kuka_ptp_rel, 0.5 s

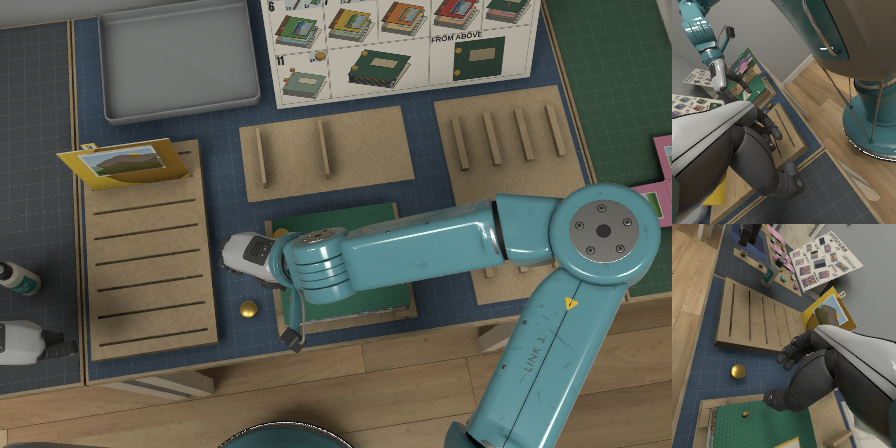R joints 124 40 -119 133 61 -41 53, 419 -67 82, 0 -1 -100, 59 81 -1, 42, tips 15 18 124, 24 76 125, 7 75 125. L joints 112 82 -103 135 113 -58 -45, 345 227 94, 0 0 -100, -1 100 0, 23, tips 16 -20 106, 17 -73 107, 6 -44 74. Torso joints 210. Base. Camera 199 -143 979, 29 -4 -95, -14 -99 0

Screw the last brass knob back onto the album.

R: PTP_REL {A1 -7.08, A2 -7.95, A3 4.35, A4 6.39, A5 -14.37, A6 -20.00, A7 30.28}
R: GRIP(42.4)
L: PTP_REL {A1 0.55, A2 -0.08, A3 0.22, A4 0.01, A5 0.36, A6 -0.37, A7 0.28}
L: GRIP(23.2)
SET_torso({t1 -3.0})
